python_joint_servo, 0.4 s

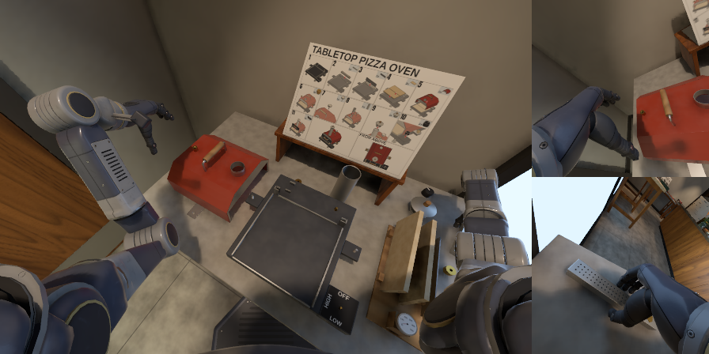R joints 56 58 -44 21 0 -78 100, 377 -700 18, 0 0 -100, -66 -75 0, 46, tips 15 17 124, 21 77 126, 4 78 125, -12 78 122, -28 80 110. L joints 16 43 8 103 20 -102 -21, 549 295 308, 20 -3 -98, -96 17 -21, 96, tips 15 12 123, 21 -106 124, 4 -106 125, -13 -107 122, -28 -104 102. Torso joints 583. Base. Head 0 53. Camera 107 -1 695, 59 0 -80, 0 -100 0
right.servo_j([0.970, 1.019, -0.772, 0.364, 0.002, -1.359, 1.752])
right.gripper.move(0.046)
right.move_thumb(0.015, 0.017, 0.124)
right.move_index(0.021, 0.077, 0.126)
right.move_middle(0.004, 0.078, 0.125)
right.move_ring(-0.012, 0.078, 0.122)
right.move_little(-0.028, 0.080, 0.110)
left.servo_j([0.277, 0.749, 0.133, 1.798, 0.346, -1.776, -0.373])
left.gripper.move(0.096)
left.move_thumb(0.015, 0.012, 0.123)
left.move_index(0.021, -0.106, 0.124)
left.move_middle(0.004, -0.106, 0.125)
left.move_ring(-0.013, -0.107, 0.122)
left.move_little(-0.028, -0.104, 0.102)
torso.move(0.583)
base.move(0.000, 0.000, 0.000)
head.move(0.001, 0.932)

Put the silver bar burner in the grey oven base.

right.gripper.move(0.031)
right.move_thumb(0.015, 0.024, 0.124)
right.move_index(0.021, 0.067, 0.126)
right.move_middle(0.004, 0.069, 0.125)
right.move_ring(-0.012, 0.070, 0.122)
right.move_little(-0.028, 0.074, 0.110)
head.move(0.003, 0.931)
